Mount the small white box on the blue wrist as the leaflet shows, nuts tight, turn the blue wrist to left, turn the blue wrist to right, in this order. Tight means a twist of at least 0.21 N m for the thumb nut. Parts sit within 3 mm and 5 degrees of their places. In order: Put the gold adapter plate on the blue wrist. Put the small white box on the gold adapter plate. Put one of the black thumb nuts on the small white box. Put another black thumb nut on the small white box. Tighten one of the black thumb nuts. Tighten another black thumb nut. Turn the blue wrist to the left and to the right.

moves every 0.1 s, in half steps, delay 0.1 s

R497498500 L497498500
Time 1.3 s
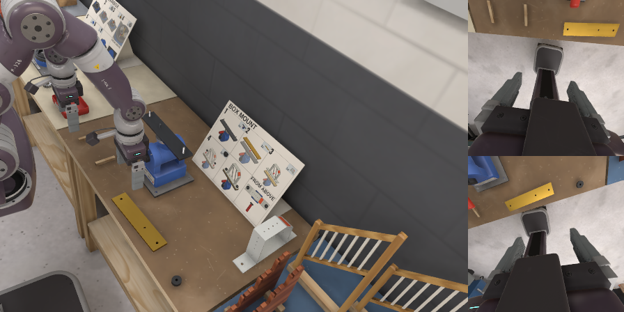C542 R461693432500600500554500416094e424580412 L406693480501600500553500415094e369577478

B504497502
B514491507
B527484514
B538477519
B544473522
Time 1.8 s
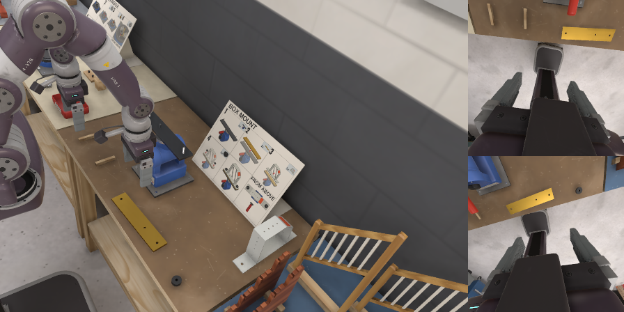C542 R471692436501600500557500418094e437581415 L415693483501600500557500418094e379577478

B545473522
R501500498 L501500498 B539477520
B529483515
B516490508
hold
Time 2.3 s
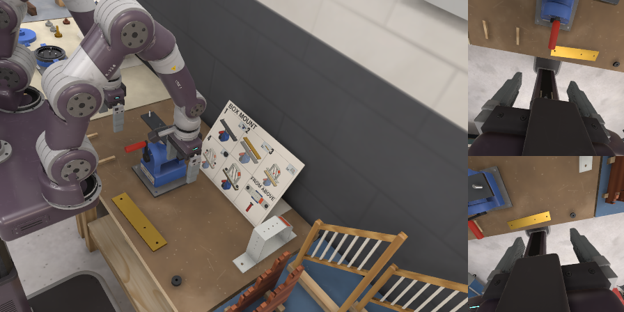C542 R495693445500600500562500421094e458580421 L436694487500600500562500421094e397577480

hold
hold
hold
hold
hold
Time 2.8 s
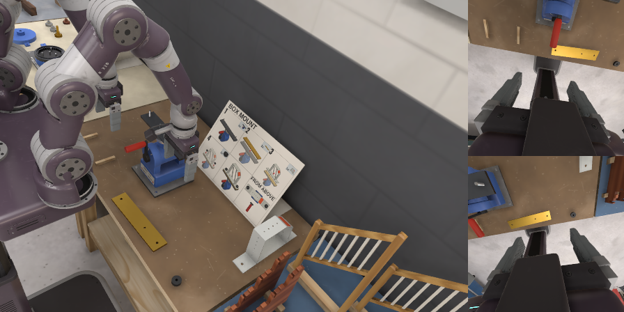C542 R493693444500600500562500421094e459580421 L434693487500600500562500421094e397577481

hold
hold
hold
R489510501497492503486 L494496511500508497500
R483526504495480506500 L491494526498518493500
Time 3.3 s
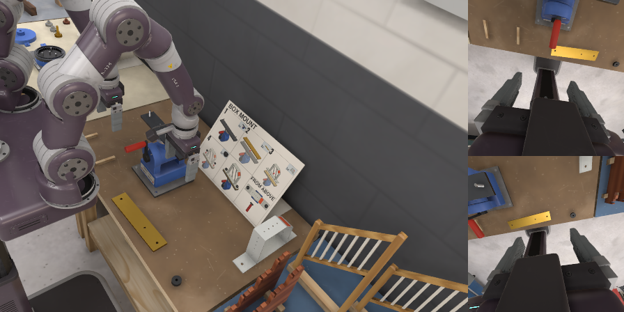C542 R492694444499600499564500423090e459581422 L434693488501600500560499420094e397577481

R474546510492464509500 L485492550496532486500
R463562514488452511500 L480488569495546481500
R455574514487442513500 L474484579498552477500
R449580515489438514500 L473482584500556474500
R446588515491432514500 L470482590503560474500
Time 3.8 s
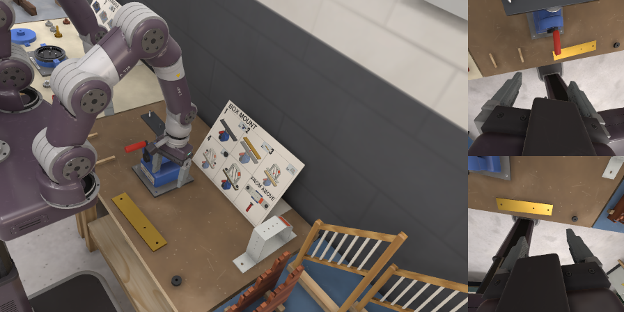C542 R483712448491599486592502460080e467592437 L429690506518598492520488403094e386576487

R445596517495426512500 L470480597507564469500e480508538
R447602521499422507500 L471482592510562469500e489506548
R447602524504422501500 L474484585510554472500
R450602523508422499500 L479486566509540479500
R451600522513426497500 L484490541507526485500
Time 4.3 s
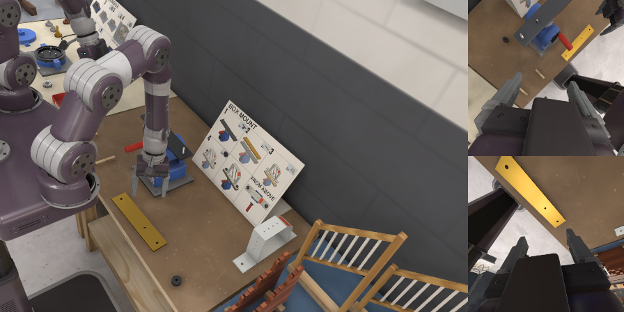C542 R469740454500598480595507532080e464616458 L421685530537591484466497406094e382579498

R458588517514438496500 L490494518505514494500
R468570510512452495500 L496496502504504498500
R483550504510468498500
R495530503506484499500 L503498497500500500500
R500514503 L503500500
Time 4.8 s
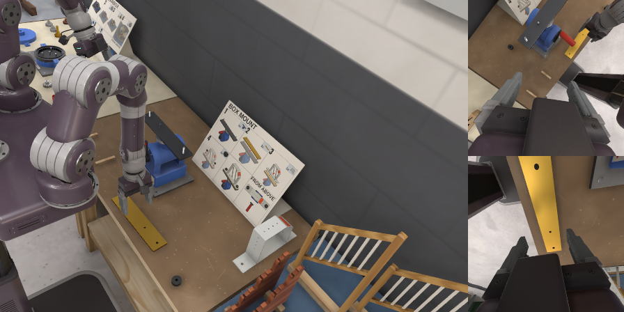C542 R461759457509599489575501567080e453633456 L420684532539590483460500408094e382580500

hold
R500500500503500500500
R498498499
hold
hold
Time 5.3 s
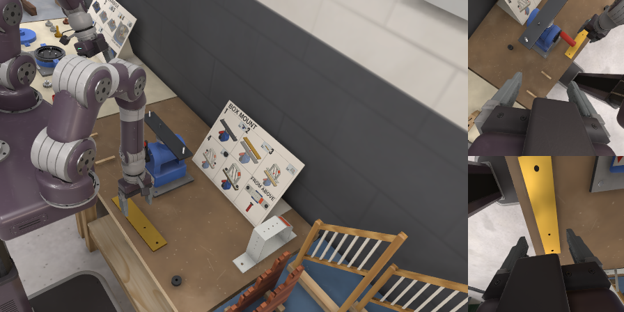C542 R461759458509599490574500567080e452634455 L420685533539590483460500408094e382580501

hold
hold
L500496497
L499496494
hold
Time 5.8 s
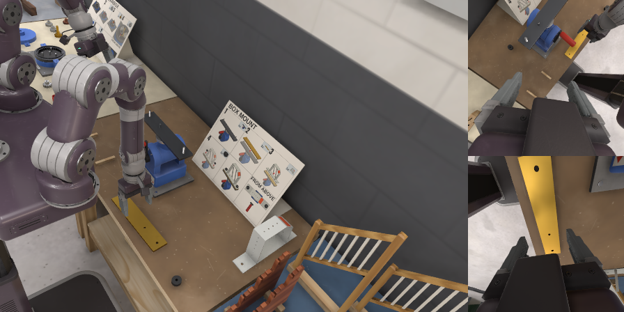C542 R461759458509599490574500567080e452634455 L420684533539590483460500408094e382579500

hold
hold
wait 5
R503512497
R505530497
R507548495
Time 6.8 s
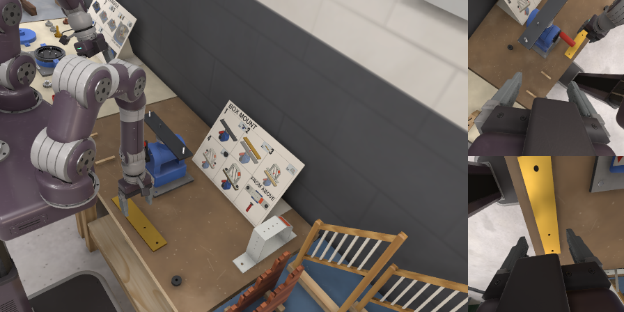C542 R462761458509599490574500567080e453637455 L420684532539590483460500408094e382579500

R508560494
R506556492
R504542493
R501526496
R500512497
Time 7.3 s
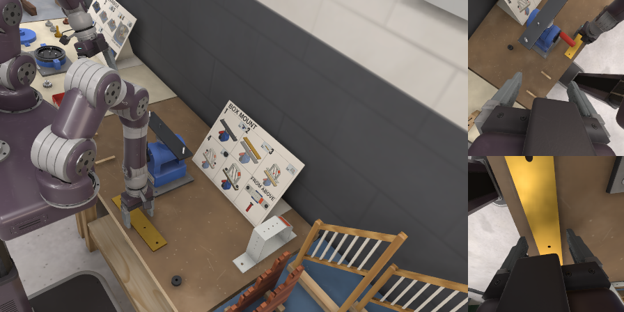C542 R464775457509599490574501567080e455650454 L420684532539590483460500408094e382579500

hold
R500500497
hold
R501500498500500500460
R501498498500500500460
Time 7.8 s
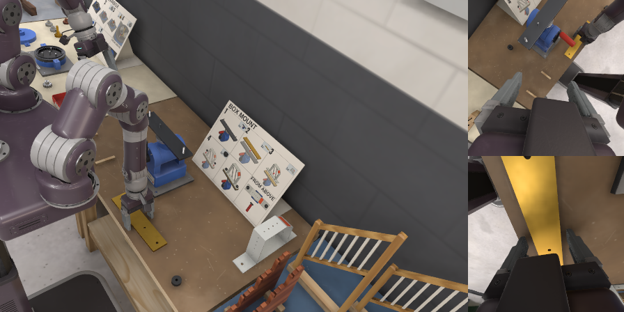C542 R464777457509599490574500567079e455651454 L420684532539590483460500408094e382579500

R500498497500500500460
R497500497500500500460
R498498499501500498490
R498498499500500500490
R500498497500500500490
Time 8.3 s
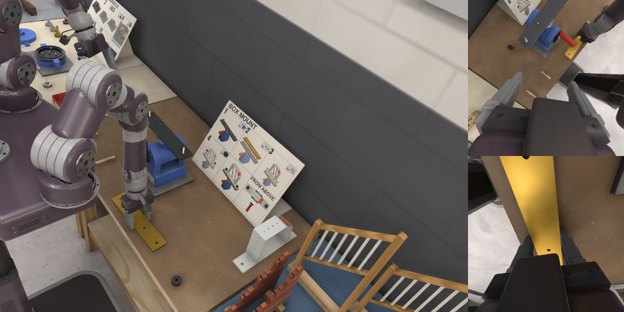C542 R464777457509599490574500567055e454651454 L420684532539590483460500408094e382579500

hold
hold
hold
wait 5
R500488497
R500478497500502500500
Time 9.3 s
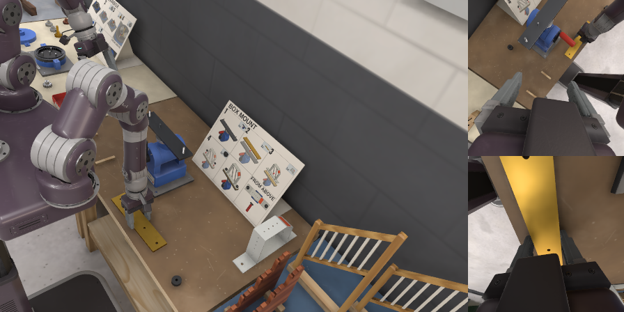C542 R464776456509599490574500567055e454650453 L420684532539590483460500408094e382579500

R497458495499510502500
R495434491496518502500
R496410489492530504500
R497392487489542504500
R499382489486550504500
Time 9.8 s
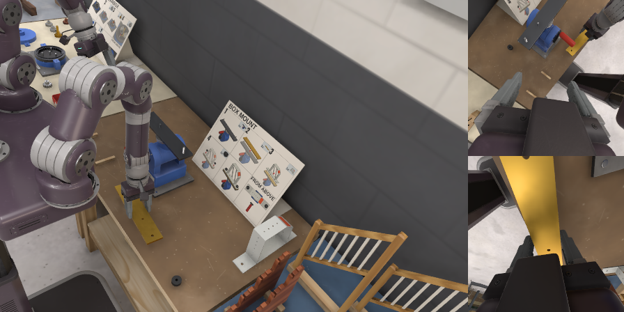C542 R463756455504599484588504548055e458630458 L420684532539590483460500408094e382579500

R500378490485556503500
R499378494482564500500
R496380505480568499500
R489388517478572495500
R486400527478576489500
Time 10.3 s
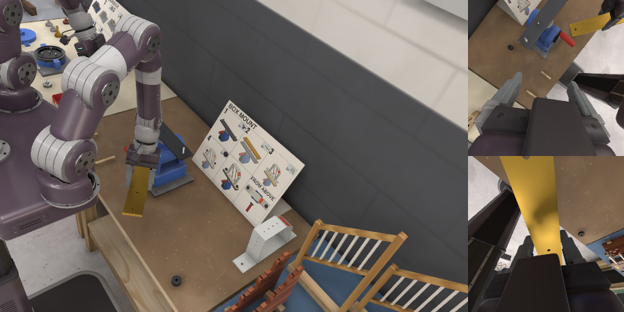C542 R462723456491595469599505487055e458602456 L420684532539590483460500408094e382579500

R483418540478578482500 L498498499
R481440552482578478500
R479460560486578473500
R479474566489578470500
R484486573494576469500
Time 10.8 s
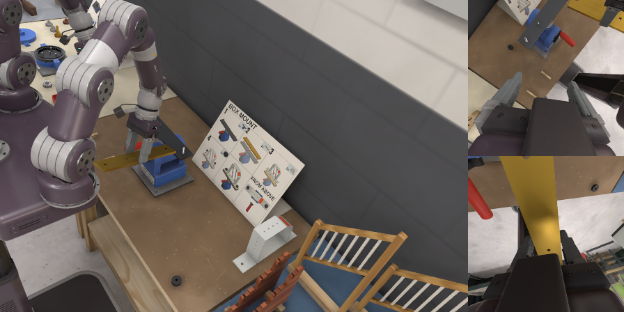C542 R457708471486592463560479423055e452598456 L420684533539590483460500408094e382579500

R491492578500578472500
R504494581506578474500
R518494585512578476500
R531494588518580478500
R543492590520580482500
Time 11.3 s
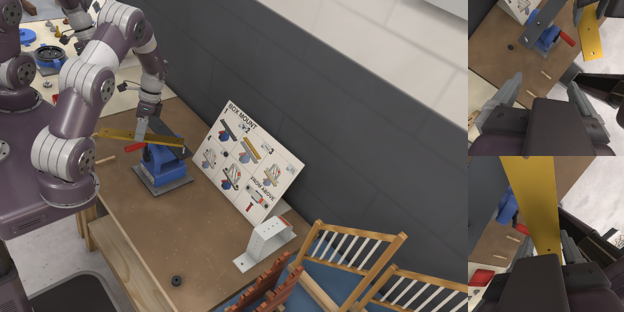C542 R459707494486597480484478404055e452601460 L420684533539590483460500408094e382579500

R553494587521578487500
R555500584525576489500
R552508572523564491500
R542516553518550494500
R527520533513532497500
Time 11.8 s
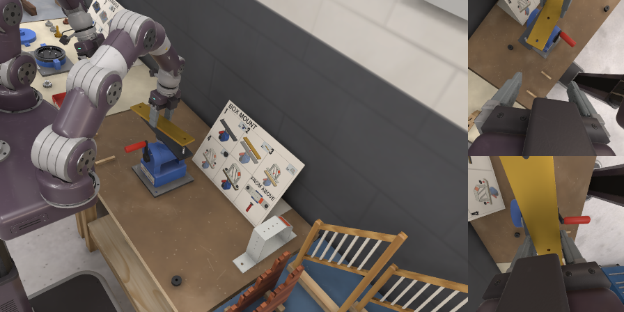C542 R473709515490599506427497432055e457607463 L420684533539590483460500408094e382579500

R513520516508516499500
R505512504504506498500
R501506498501502498500
R500500497
hold
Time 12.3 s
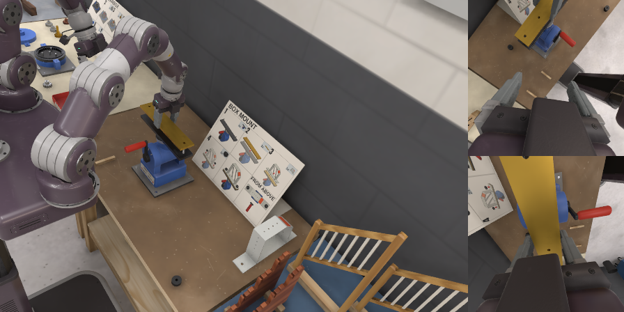C542 R474713518491599511422500438055e458610464 L420684533539590483460500408094e382579500

hold
hold
hold
R499496494
hold
R501496496
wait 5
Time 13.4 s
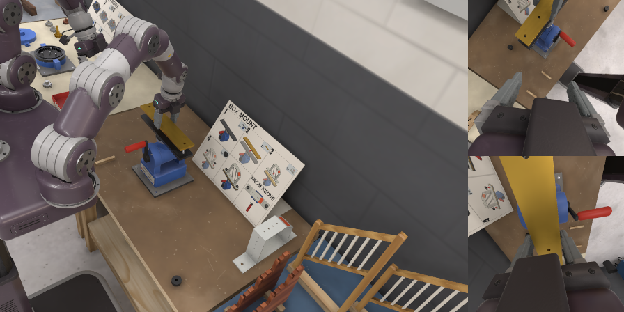C542 R475713518491599511422500438055e459610464 L420684533539590483460500408094e382579500

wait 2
R498498499501500498500
R498502499
R498506499
R498510499503502500500
R500510497
R500510497
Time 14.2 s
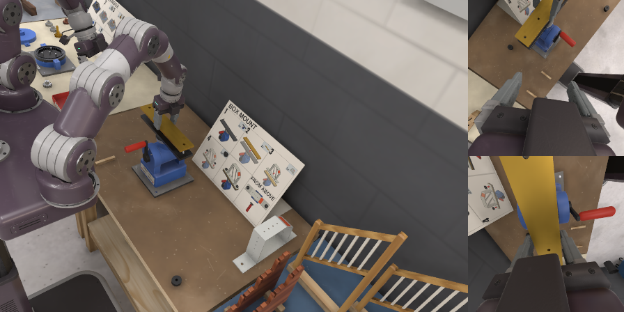C542 R474715518492599512421501438055e459611465 L420684533539590483460500408094e382579500

R500508497
R498504496500500500500
hold
hold
R498502496
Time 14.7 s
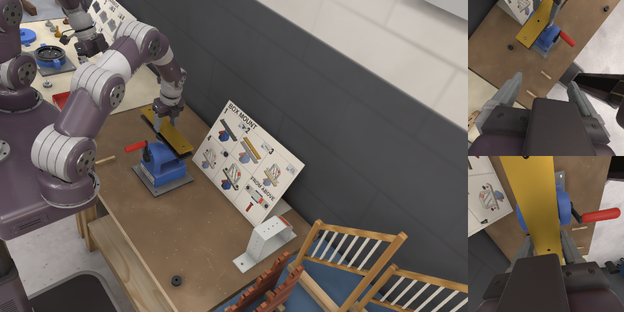C542 R474717519492599512422501438055e459613466 L420684533539590483460500408094e382579500

R498508496
R498514496
R498518496
R498514496
R498506496
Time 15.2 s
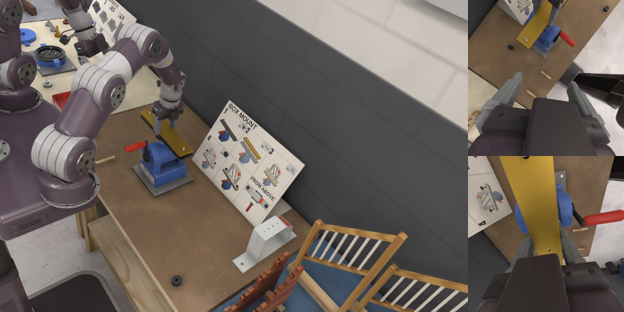C542 R475721519493599512422502438055e459615467 L420684533539590483460500408094e382579500

R498502496
R498500496500500500522
R498500496
R500500497
hold
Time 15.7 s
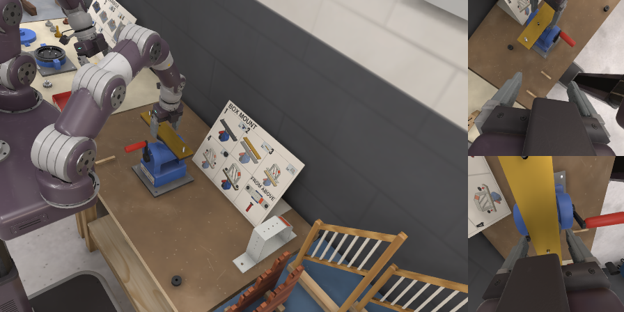C542 R474723518492599512422501438077e459616467 L420684532539590483460500408094e382579500

hold
hold
hold
hold
R500488497
